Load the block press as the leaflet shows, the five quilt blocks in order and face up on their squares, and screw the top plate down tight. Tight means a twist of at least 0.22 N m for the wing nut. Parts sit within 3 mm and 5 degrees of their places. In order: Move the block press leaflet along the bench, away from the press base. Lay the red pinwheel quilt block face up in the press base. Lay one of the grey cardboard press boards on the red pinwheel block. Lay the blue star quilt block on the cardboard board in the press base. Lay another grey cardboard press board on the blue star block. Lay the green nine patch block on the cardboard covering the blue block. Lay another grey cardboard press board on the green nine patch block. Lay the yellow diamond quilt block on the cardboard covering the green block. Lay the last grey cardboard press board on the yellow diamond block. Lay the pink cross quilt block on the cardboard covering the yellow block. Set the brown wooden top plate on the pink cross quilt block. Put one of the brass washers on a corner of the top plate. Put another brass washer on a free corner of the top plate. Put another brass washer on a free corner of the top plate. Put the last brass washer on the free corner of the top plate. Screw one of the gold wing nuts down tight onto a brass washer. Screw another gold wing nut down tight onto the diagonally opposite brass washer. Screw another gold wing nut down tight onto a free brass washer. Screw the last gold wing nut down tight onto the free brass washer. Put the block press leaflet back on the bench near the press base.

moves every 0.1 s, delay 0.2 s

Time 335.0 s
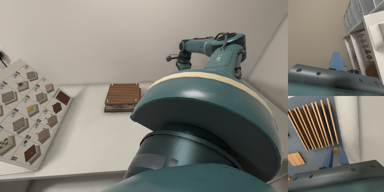C539 R549610417501600501494499600020e561535344 L378580214466593516543500590000e405536130 E436540

R453493496
R451493497
R449494497
R450495497
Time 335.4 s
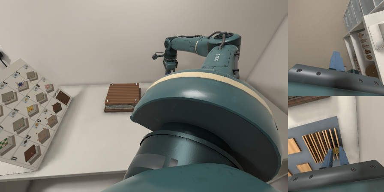C539 R529606416501600501494499600020e558535346 L378580214466593516543500590000e405536130 E436540

R453497497
R454499496
R454501496
R452501497
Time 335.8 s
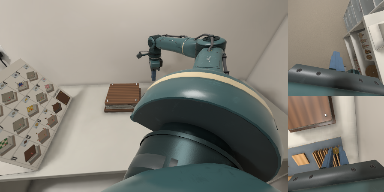C539 R508604415501600501494499600020e550538351 L379580214466593516543500590000e405536130 E436540

R450501497
R449502497
R451502497
R454502498
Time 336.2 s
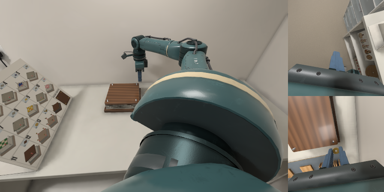C539 R487605413501600501494499600020e538543355 L379580214466593516543500590000e405536130 E436540

R456502498
R458503497e464503502
R463503498
R469504499
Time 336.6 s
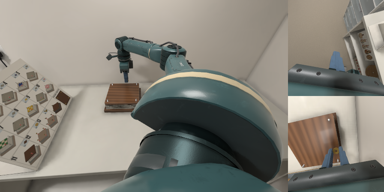C539 R467606412501600501494499600020e522547358 L379580214466593516543500590000e405536130 E436540

R477504500
R484503500
R491502500
R495501499
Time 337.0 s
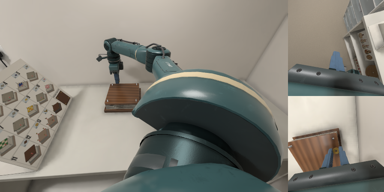C539 R455607412501600501494499600020e509548357 L379581214467593516543500590000e405536130 E436540

hold
hold
hold
R499501500
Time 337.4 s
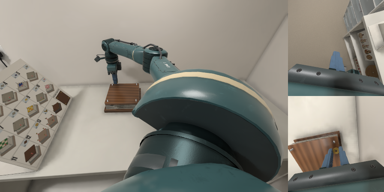C539 R453608411501600501494499600020e506549357 L379581214467593516543500590000e405536130 E436540

R496501500
R492501499
R489500499
R488501499
R488502499
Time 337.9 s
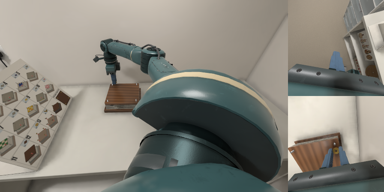C539 R450608411501600501494499600020e504549357 L379581214467593516543500590000e405536130 E436540

R491503499
R494503499
hold
hold
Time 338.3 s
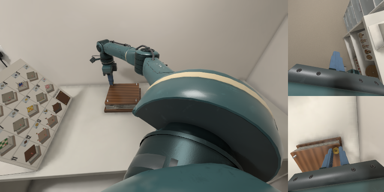C539 R446609411501600501494499600020e499549355 L379581214467593516543500590000e405536130 E436540

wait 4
R501501501
R502501501
hold
R500502501
R500503500
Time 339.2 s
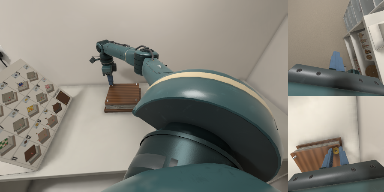C539 R446609411500600501494499600020e498549355 L379581214467593516543500590000e405536130 E436540

R500500500
hold
hold
hold
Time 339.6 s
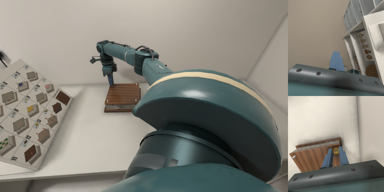C539 R446610411501600501494499600020e498550355 L379581214467593516543500590000e405536130 E436540

R499500500
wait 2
R499501500
R499502500
hold
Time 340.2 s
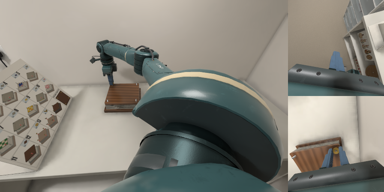C539 R446610411501600501494499600020e498549355 L378581214466593516543500590000e405536130 E436540

R499502500
R499502500
R499502500
hold
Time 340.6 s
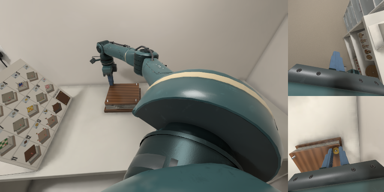C539 R446610411501600501494499600020e498550355 L378581214466593516543500590000e405536130 E436540

R499502500
hold
R499502500
hold
R499502500
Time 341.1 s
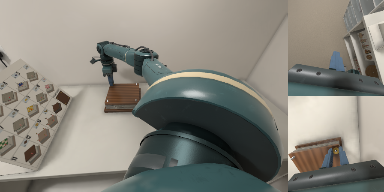C539 R446611411501600501494499600020e498550355 L378581214466593516543500590000e405536130 E436540

hold
R499502500
R499502500
hold
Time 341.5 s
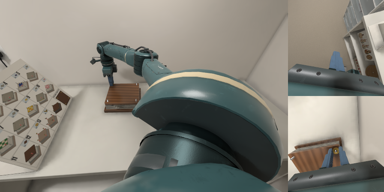C539 R446611411501600501494499600020e498550355 L378581214466593516543500590000e405536130 E436540

R499502500
hold
R499502500
hold
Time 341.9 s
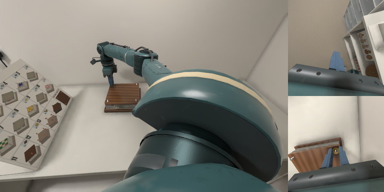C539 R446612411501600501494499600020e498550355 L378581214466593516543500590000e405536130 E436540

R499502500
R499502500
R499502500
hold
R499502500
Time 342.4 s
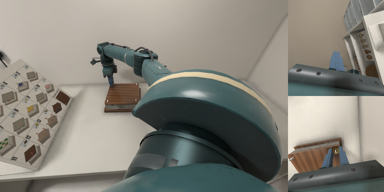C539 R446612411501600501494499600020e498551355 L378581214466593516543500590000e405536130 E436540

hold
R499502500
hold
R499503500
hold
R500504500
hold
R500503500
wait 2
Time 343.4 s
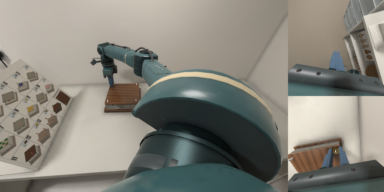C539 R446612411500600501494499600020e498551355 L378581214466593516543500590000e405536130 E436540

R501502499
R500502499
R499503499
R499503500
hold
R499502500
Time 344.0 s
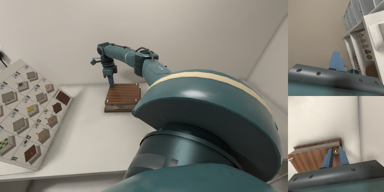C539 R446612411500600501494499600020e498551355 L378581214466593516543500590000e405536130 E436540

R499502501
R500503501
hold
R501502501
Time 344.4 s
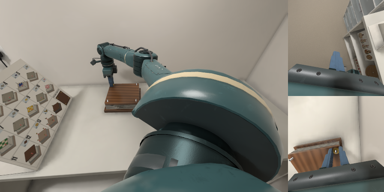C539 R446612411501600501494499600020e497551355 L378581214466593516543500590000e405536131 E436540

hold
R501503501
R502503500
R502503499
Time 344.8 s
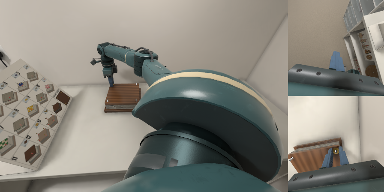C539 R446612411500600501494499600020e498551355 L378581214466593516543500590000e405536130 E436540

R501503499
R501503498
hold
R500503498499500500500
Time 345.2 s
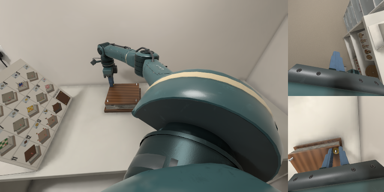C539 R446612411500600501494499600020e499551355 L378581214466593516543500590000e405536130 E436540

R499503497
R498503498
hold
R498502499
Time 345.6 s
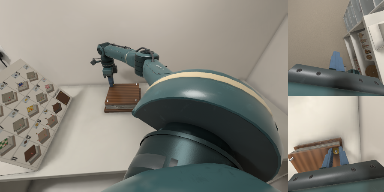C539 R446612411500600501494499600020e499551355 L378581214466593516543500590000e405536130 E436540

R497502500
R496502501
R497503502
hold
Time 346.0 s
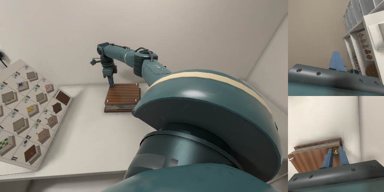C539 R446612411501600501494499600020e497551355 L378581214466593516543500590000e405536131 E436540

R498502501
R499502500
R500502499
R501503499
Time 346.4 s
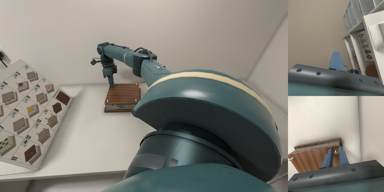C539 R446612411501600500494500600020e497551355 L378581214466593516543500590000e405536130 E436540

R501503498
hold
R501502499
R501503500
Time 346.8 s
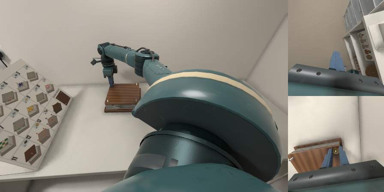C539 R446612411500600501494499600020e499551355 L378581214467593516543500590000e405536130 E436540

hold
R502503500
R503503500
hold
R504503500
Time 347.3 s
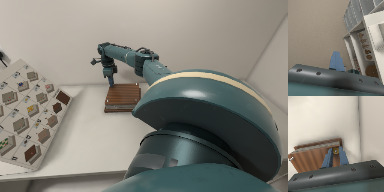C539 R446612411500600501494499600020e499551355 L379581214467593516543500590000e405536130 E436540

R505503499
hold
R504503498
R500500500500500500500
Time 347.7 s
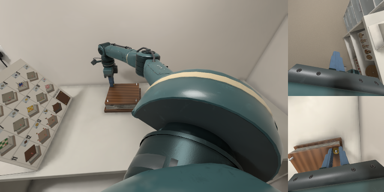C539 R447612411499600501494499600020e500551356 L379581214467593516543500590000e405536130 E436540

hold
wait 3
R501500500500500500515
R501500500500500500512
hold
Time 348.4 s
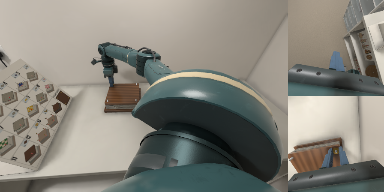C539 R446612411499600501494499600020e500551355 L379581214467593516543500590000e405536130 E436540

hold
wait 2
R499498500
R498494499
R501489498
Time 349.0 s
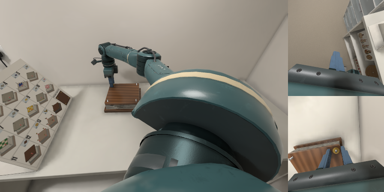C539 R447612411499600501494499600032e500551356 L379581214467593516543500590000e405536130 E436540

R506485498
R516484497
R525486496
R536491495
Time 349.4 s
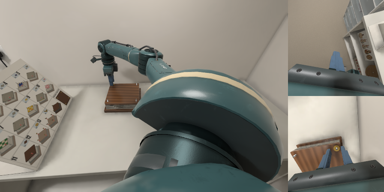C539 R448608410499600501494499600032e503550356 L379581214467593516543500590000e405536130 E436540

R544494493
R549498492
R551499491
R550500491
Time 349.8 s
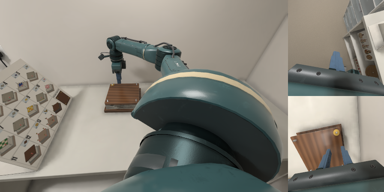C539 R462604408499600502494498600032e521547358 L379581214467593516543500590000e405536130 E436540

R549500491
R549500491499500499500
R549499491
R549500492
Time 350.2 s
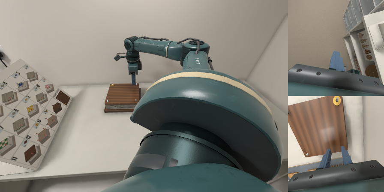C539 R483603404499600502494498600032e542542354 L378581214467593516543500590000e405536130 E436540

R550502492e533484481
R550502492
R549501492
R550501491
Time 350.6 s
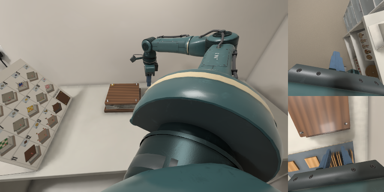C539 R505604400500600501494499600032e557533346 L379581214467593516543500590000e405536130 E436540

R549501492
R549500492
R549500491e520493477
R549500491500500499500
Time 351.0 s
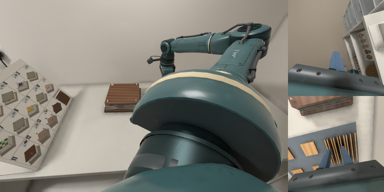C539 R526604397499600501494499600032e569527337 L378581214467593516543500590000e405536130 E436540

R549499491
R549499492
R550501492
R550502492
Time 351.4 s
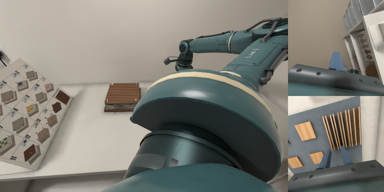C539 R547603393500600501493499600032e577523327 L378580214466593516543500590000e405535130 E436540

R550502492
R547504492
R544506491
R540510492
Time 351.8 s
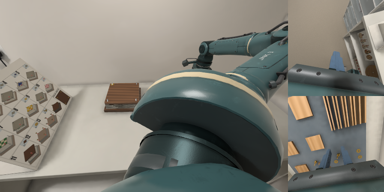C539 R569604389500600501493499600032e582522319 L378580214467593516543500590000e405535130 E436540

R536513494
R532513495
R527510495
R518507496
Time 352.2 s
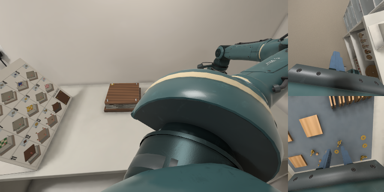C539 R586608386500600501494499600032e585526315 L379580214467593516543500590000e405535130 E436540

R511505498
R505502499
hold
hold
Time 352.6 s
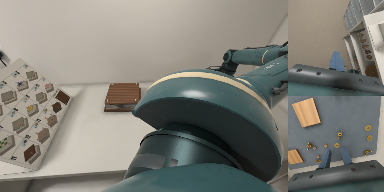C539 R595611384500600501494499600032e586529314 L379580214467593516543500590000e405535130 E436540

hold
R501503501
R501506501
R502512501
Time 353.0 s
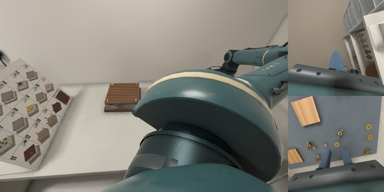C539 R595611384500600501494499600032e586529314 L379580214467593516543500590000e405535130 E436540

R504517501
R504520501
R503519501
R502516501
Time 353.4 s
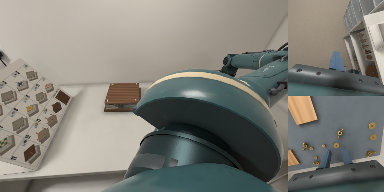C539 R597617385500600501494499600032e586532315 L379580214467593516543500590000e405535130 E436540

R501513500
R500508500
R500504500
R500502500
